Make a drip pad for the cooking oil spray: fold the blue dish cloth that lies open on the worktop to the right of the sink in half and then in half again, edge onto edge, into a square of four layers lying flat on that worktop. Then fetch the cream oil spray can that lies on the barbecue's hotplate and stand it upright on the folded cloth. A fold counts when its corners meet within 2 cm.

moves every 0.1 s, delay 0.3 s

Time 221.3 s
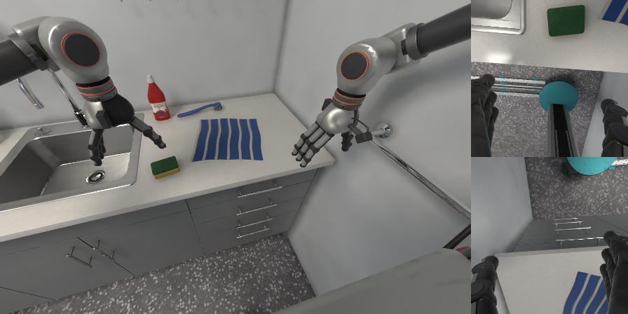C545 R560587343500600500404500473126t500425645i523574647m500574647r477574647e607483291 L431579336500600500596500527126t500576645i523426647m500426647r477426647e371537281

hold
B500504500
B500515500
B500529500
B500542499
B500552499
B500557500
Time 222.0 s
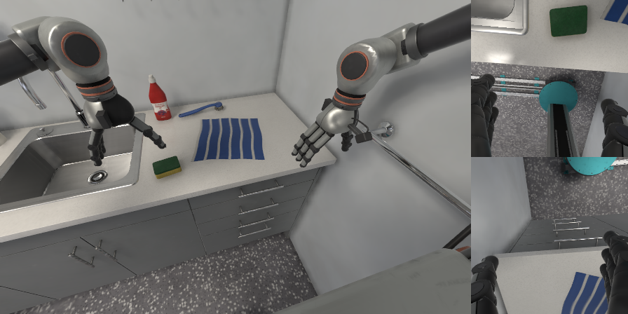C545 R560588343499600500404499473126t500425645i523574647m500574647r477574647e607482291 L431578336499600500596501527126t500576645i523426647m500426647r477426647e370537281

B500559500
B500556499
B499550499
B499540499
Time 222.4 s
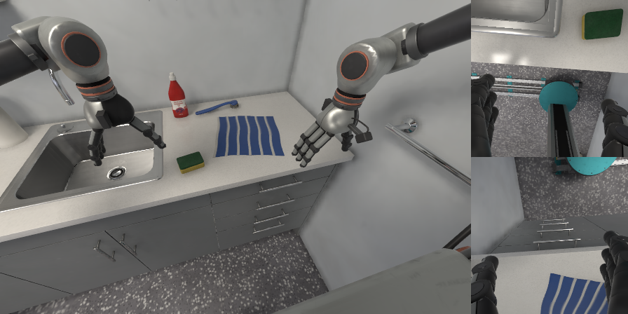C545 R560587343500600500404500473126t500425645i523574647m500574647r477574647e608483292 L431579336500600500596500527126t500576645i523426647m500426647r477426647e371537281

B501528500
B500514500
hold
hold
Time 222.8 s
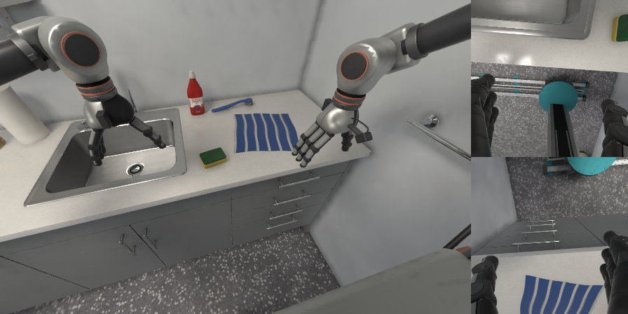C545 R561587343500600500404500473126t500425645i523574647m500574647r477574647e610483292 L431579336500600500596500527126t500576645i523426647m500426647r477426647e373537282

hold
hold
hold
hold
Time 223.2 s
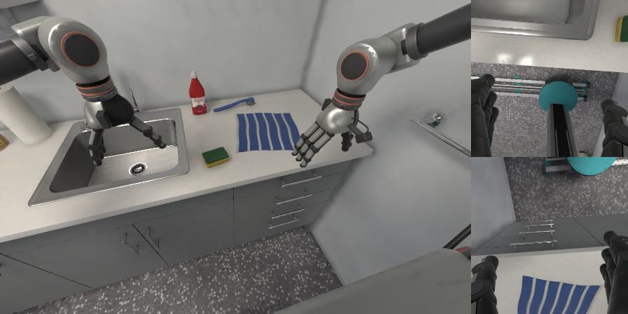C545 R560587343500600500404500473126t500425645i523574647m500574647r477574647e606482291 L431578336500600500596500527126t500576645i523426647m500426647r477426647e370537281

hold
hold
hold
hold
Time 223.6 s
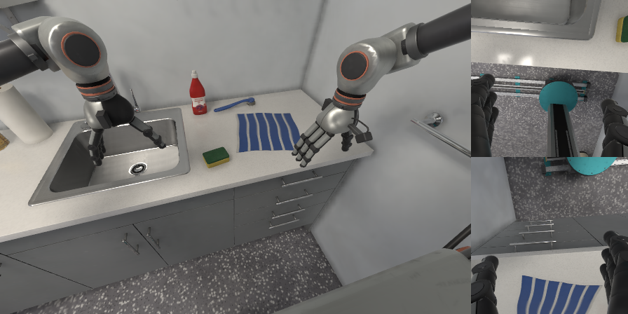C545 R560587343500600500404500473126t500425645i523574647m500574647r477574647e608483291 L431579336500600500596500527126t500576645i523426647m500426647r477426647e371537281

hold
R502499501
R506497502501501501500
R510496503502503502500
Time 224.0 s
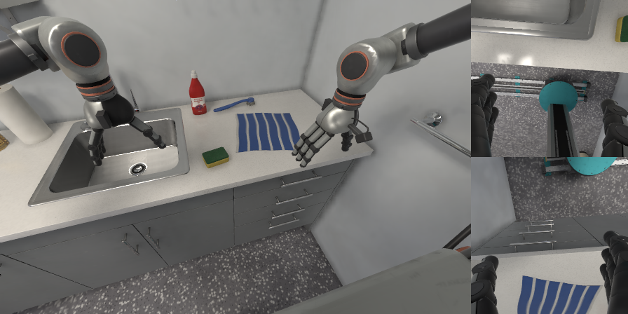C545 R560587343500600500404500473126t500425645i523574647m500574647r477574647e607483291 L431579336500600500596500527126t500576645i523426647m500426647r477426647e371537281

R513495503502504503500
R515494503502504504500
R518493504503504504500
R520493504503505505500
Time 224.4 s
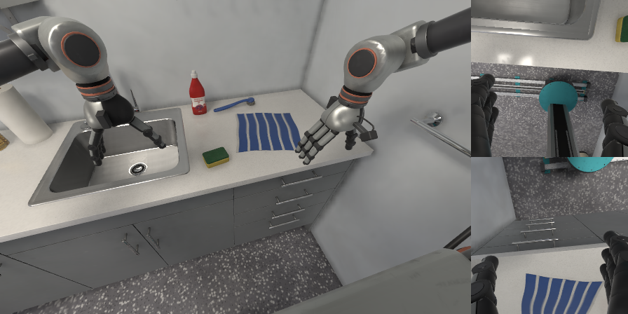C545 R563586344498600502403498475126t500425645i523574647m500574647r477574647e610483289 L431579336500600500596500527126t500576645i523426647m500426647r477426647e371537281

R522494504503505506500
R523496503504505507500
R523498502504505508500
R522501501503505509500e531528479
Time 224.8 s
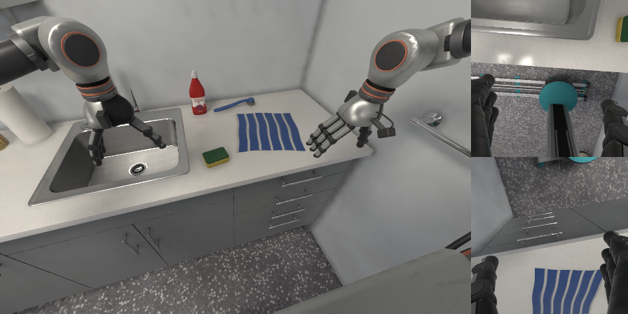C545 R571583345490599507402492482126t500425645i523574647m500574647r477574647e619487282 L431579336500600500596500527126t500576645i523426647m500426647r477426647e371537281

R519504501502505510500e531533481
R516507502502503511500e529536483
R511510502503502512500e527540485
R505513502502501512500e525544490
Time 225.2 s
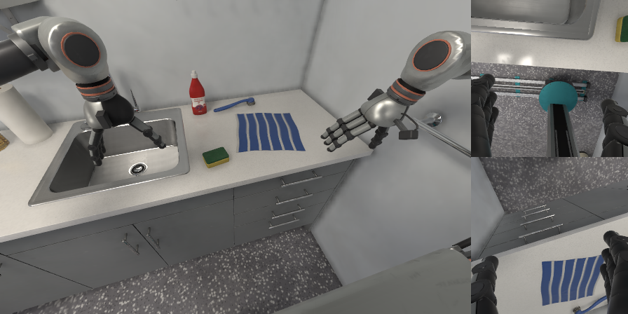C545 R581582347478597513403479489126t500425645i523574647m500574647r477574647e632497272 L431579336500600500596500527126t500576645i523426647m500426647r477426647e371537281

R499515503502499512500e521547496
R491517505502496512500e517549502
R483518506502494512500e513550508
R475517508502493512500e508549515
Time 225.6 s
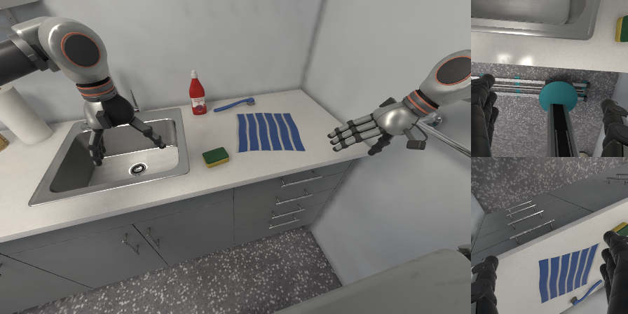C545 R584587348460590517408461490126t500425645i523574647m500574647r477574647e644515266 L431579336500600500596500527126t500576645i523426647m500426647r477426647e371537281

R467515509502491511500e503548523
R460513509503488509500e498545530
R454511510504485508500e492538537
R448509510504482508500e487534543
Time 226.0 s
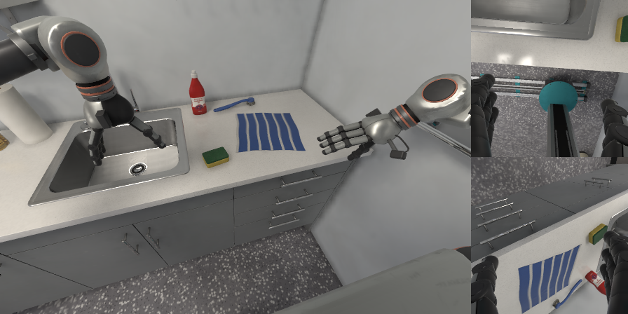C545 R575594350442580515419445480126t500425645i523574647m500574647r477574647e650536269 L431578336500600500596500527126t500576645i523426647m500426647r477426647e371536281

R442507509506478507500e480528549
R437505508508474506500e473517554
R435503506510471505500e466507557
R437502503511470503500e461500555
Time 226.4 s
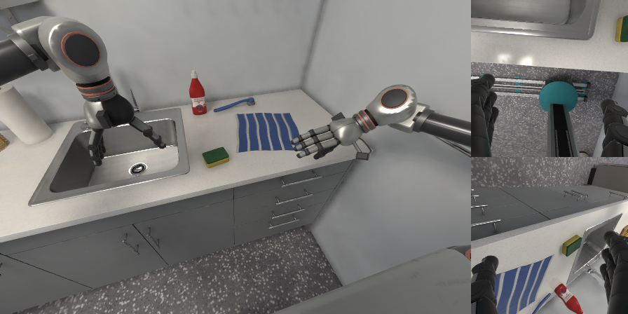C545 R553599354431572502434438457126t500425645i523574647m500574647r477574647e647555285 L431579336500600500596500527126t500576645i523426647m500426647r477426647e371537281

R443501500512471500500e459490550
R452500498512473497500e459478544
R462499498512476494500e460470537 Le500503500
R472499499513478491500e462464529
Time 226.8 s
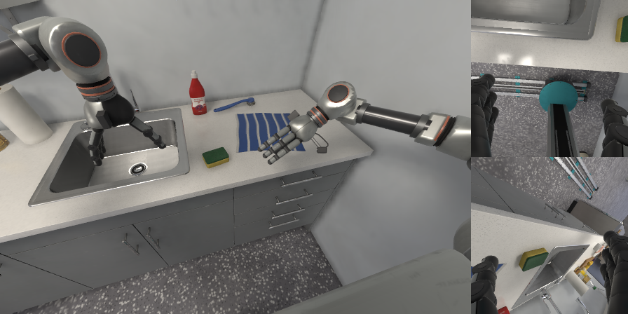C545 R525600356430569481465444425126t500425645i523574647m500574647r477574647e632559310 L431579336500600500596500527126t500576645i523426647m500426647r477426647e371537281

R481498501513481489500e464461522
R488496504513483488500e466459516
R494495506513485487500e469458510
R499493508512487487500e472458505
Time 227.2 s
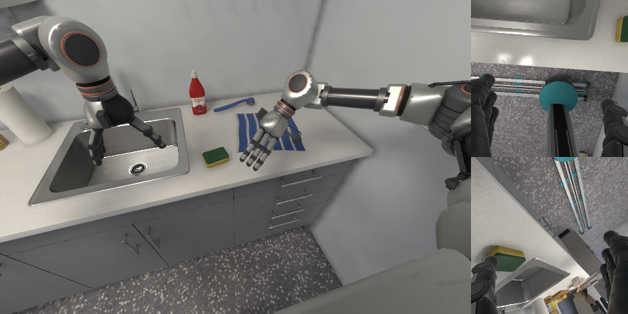C545 R510600355447580472491462408126t500425645i523574647m500574647r477574647e614547327 L431579336500600500596500527126t500576645i523426647m500426647r477426647e371537281

R504491511511489487500e473459501
R507490513511491487500e475461498
R508489513510492488500e477464495
R509487513509493489500e481467493
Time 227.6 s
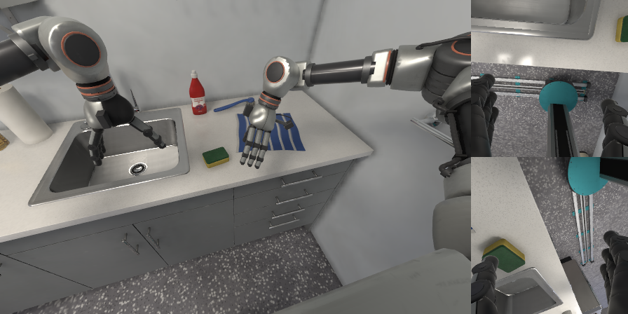C545 R509598358467592478506478403126t500425645i523574647m500574647r477574647e600529332 L431579336500600500596500527126t500576645i523426647m500426647r477426647e371537281

R510487512508495490500e483472493
R510488511507496491500e485476493
R509489509506497492500e487480493
R507490507505498494500e490484494
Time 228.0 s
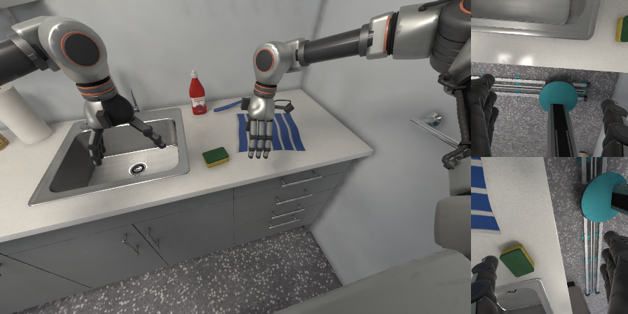C545 R513593365488599491516493402126t500425645i523574647m500574647r477574647e590513330 L431579336500600500596500527126t500576645i523426647m500426647r477426647e371537281

R505493505504498496500e493489495
R503496503502499497500e495494497
R501498502e497497499
hold
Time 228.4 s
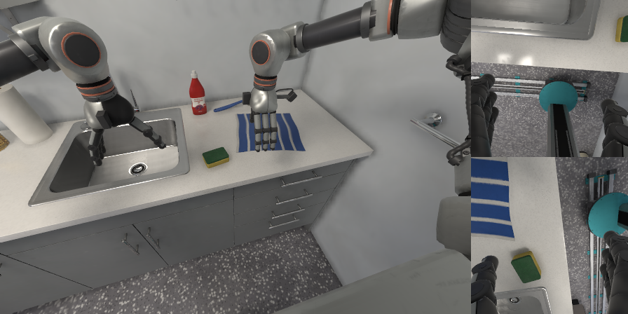C545 R517588368498600499520499402126t500425645i523574647m500574647r477574647e585504327 L431579336500600500596500527126t500576645i523426647m500426647r477426647e371537281

hold
hold
hold
B500493493
B501479479
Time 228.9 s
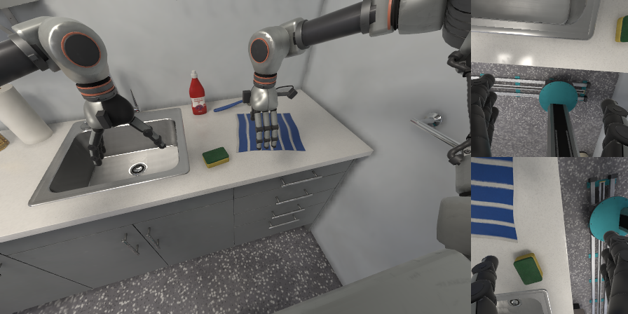C545 R518587369500600500521500402126t500425645i523574647m500574647r477574647e584502326 L431579336500600500596500527126t500576645i523426647m500426647r477426647e371537281

R504501501 B501464465
B501453455
B503450451
B505455455
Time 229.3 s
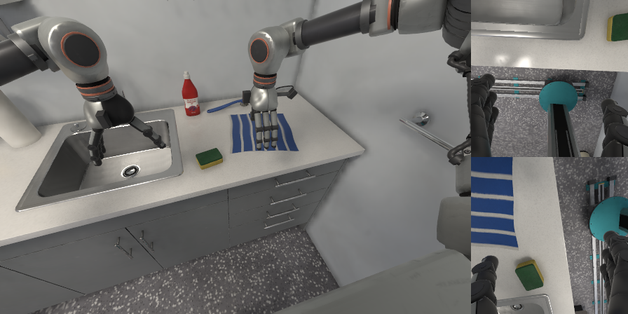C545 R518587369501600500521500402126t500425645i523574647m500574647r477574647e586503327 L432579336501600500596499527126t500576645i523426647m500426647r477426647e373537282

B505467466
B503483483
hold
hold
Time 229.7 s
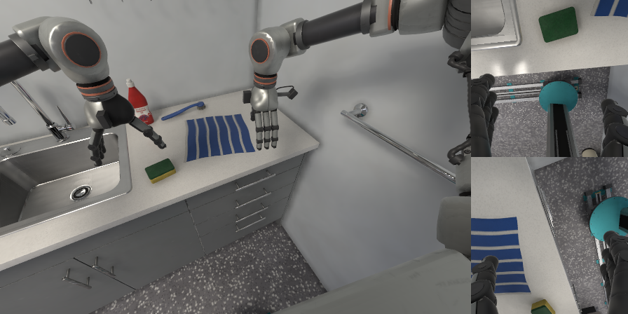C545 R517588369499600500521500402126t500425645i523574647m500574647r477574647e578503325 L431578336499600500596501527126t500576645i523426647m500426647r477426647e366537278

hold
hold
hold
hold
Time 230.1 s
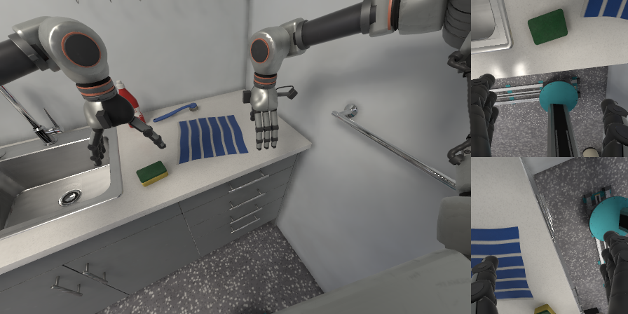C545 R518587369500600500521500402126t500425645i523574647m500574647r477574647e585503326 L431579336500600500596500527126t500576645i523426647m500426647r477426647e372537282

hold
hold
hold
L501500501500499500500t500499500i500501500m500501500r500501500
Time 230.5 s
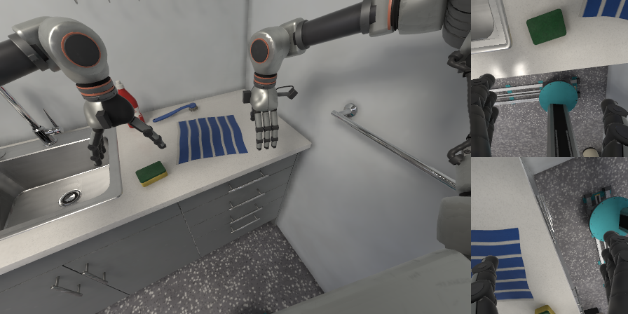C545 R518588369500600500521500402126t500425645i523574647m500574647r477574647e583503326 L431579336500600500596500527126t500576645i523426647m500426647r477426647e370537281

R500503502t500506500i500494500m500494500r500494500 L502503504500496500500t500494500i500506500m500506500r500506500
R498506504t500511500i500489500m500489500r500489500e500508505 L502507507500492500500t500488500i500512500m500512500r500512500
R496507506t500511500i500489500m500489500r500489500e500512507 L501510510500489500500t500489500i500511500m500511500r500511500
R496509507t500509499i500490499m500490499r500490499e499512508 L502512513500487500500t500491500i500511500m500511500r500511500
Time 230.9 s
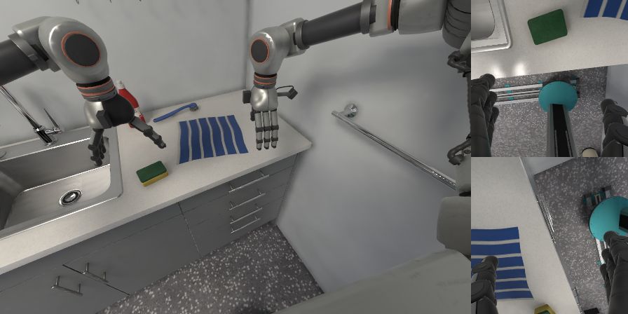C545 R518588369500600500521500402126t500425645i523573647m500573647r477573647e584503326 L431579336500600500596500529126t500575645i523427647m500427647r477427647e371537281

R496509507t500507499i500489499m500489499r500489499e498511507 L503513514500486500500t500493500i500511500m500511500r500511500
R496509507t500506500i500489500m500489500r500489500e498511507 L503512513500485500500t500494500i500511500m500511500r500511500
R497510507t500506500i500488500m500488500r500488500e498512507 L503512512500485500500t500494500i500511500m500511500r500511500
R496509506t500507500i500487500m500487500r500487500e498511506 L503512513501485500500t500493500i500511500m500511500r500511500
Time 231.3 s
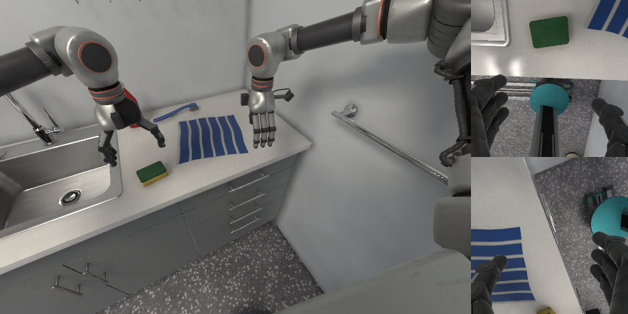C545 R516591372500600500521500402103t500438645i523559647m500559647r477559647e583507329 L432584341500600500589500545103t500562646i523442647m500442647r477442647e373539283

R496509506t500509500i500488500m500488500r500488500e497511506 L502512513501486500500t500492499i500511500m500511500r500511500
R496509507t500509500i500488500m500488500r500488500e497511506 L502512513500486500500t500491499i500511500m500511500r500511500
R496509507t500510499i500488500m500488500r500488500e497512506 L503512513500485500500t500490500i500512500m500512500r500512500
R496510507t500510499i500488500m500488500r500488500e497512506 L503512513501485500500t500490500i500512500m500512500r500512500
